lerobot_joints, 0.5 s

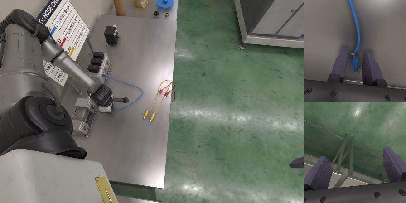R joints 75 37 -74 88 78 -97 48, 587 -217 285, 0 0 -100, 0 -100 0, 94. L joints 19 87 -87 123 -143 44 25, 157 450 19, -4 3 -100, -58 -82 0, 30. Torso joints 491. Base. Head 58 64. Camera 193 53 769, 23 37 -90, 85 -53 0
{"right_j1.pos": 75.2, "right_j2.pos": 37.4, "right_j3.pos": -73.5, "right_j4.pos": 87.9, "right_j5.pos": 77.9, "right_j6.pos": -96.7, "right_j7.pos": 48.1, "right_grip.pos": 100, "left_j1.pos": 18.9, "left_j2.pos": 87.4, "left_j3.pos": -86.6, "left_j4.pos": 122.8, "left_j5.pos": -142.8, "left_j6.pos": 44.0, "left_j7.pos": 25.1, "left_grip.pos": 32, "t1.pos": 491.1, "forward.pos": 0.0, "left.pos": 0.0, "turn_left.pos": 0.0, "pan.pos": 58.0, "tilt.pos": 63.9}

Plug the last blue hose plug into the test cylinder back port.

{"right_j1.pos": 75.2, "right_j2.pos": 37.4, "right_j3.pos": -73.5, "right_j4.pos": 87.9, "right_j5.pos": 77.9, "right_j6.pos": -96.7, "right_j7.pos": 48.1, "right_grip.pos": 100, "left_j1.pos": 17.9, "left_j2.pos": 87.1, "left_j3.pos": -85.8, "left_j4.pos": 121.4, "left_j5.pos": -141.2, "left_j6.pos": 42.5, "left_j7.pos": 39.3, "left_grip.pos": 0, "t1.pos": 491.1, "forward.pos": 0.0, "left.pos": 0.0, "turn_left.pos": 0.0, "pan.pos": 58.0, "tilt.pos": 63.9}
